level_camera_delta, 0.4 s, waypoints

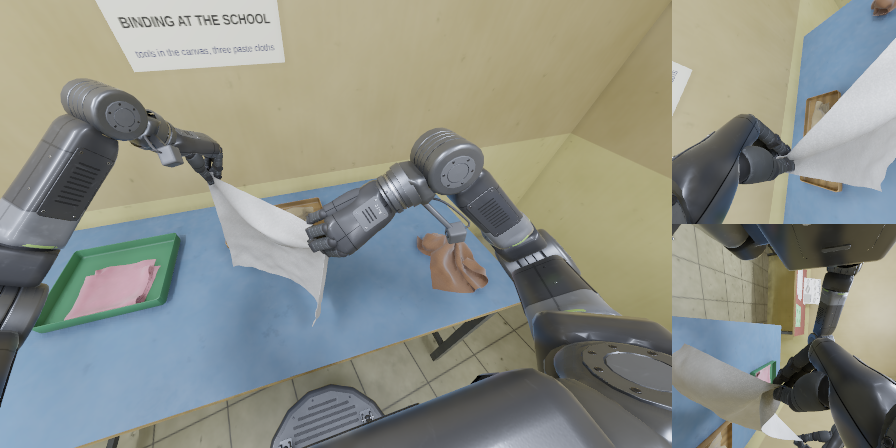R -22 310 253, -57 72 40, -59 -2 -81, 0, tips 14 39 125, 21 53 126, 4 53 127, -12 47 121, -27 49 110. L -294 319 450, -20 97 15, -60 0 -80, 0, tips 16 -44 125, 22 -55 127, 4 -49 126, -13 -47 122, -28 -49 109. Base. Camera 673, 0 73 69, 100 0 0

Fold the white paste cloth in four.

R504508500503501500500t503519493i499491497m501491496r500501501l500500500 L496492506504499505500t500481493i498512496m500506497r500500500l500500500 B500500500
